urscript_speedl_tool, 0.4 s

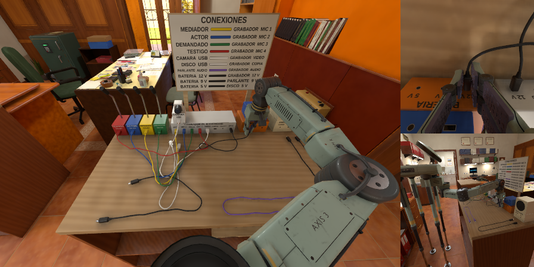R 242 461 554, -2 98 18, -100 -1 -7, 12. Base. Head 0 41. Camera 506, 0 66 75, 100 0 0

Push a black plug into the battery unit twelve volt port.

speedl(in_tool([0.000, 0.000, 0.000, 0.00, 0.00, 0.00]), a=5)
rq_move(197)
set_base([0.000, 0.000, 0.000])
set_head([0.00, 0.00])
